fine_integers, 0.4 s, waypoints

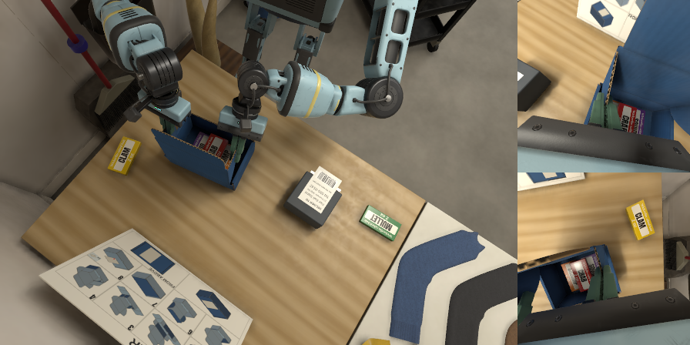R 562 -107 977, 22 -3 -98, -11 -99 0, 2. L 554 75 951, 65 7 -76, 11 -99 0, 2. Base. Camera 803 209 1766, -27 -7 -96, -39 92 4
56207,-10684,97667,31044,-1689,3444,208,55411,7517,95073,-29092,-1565,-10788,235,0,0,0

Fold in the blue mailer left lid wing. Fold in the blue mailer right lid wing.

54251,-10538,96528,30657,-1619,6523,293,54023,7497,93734,-28055,-1577,-13683,306,-7,-2,0
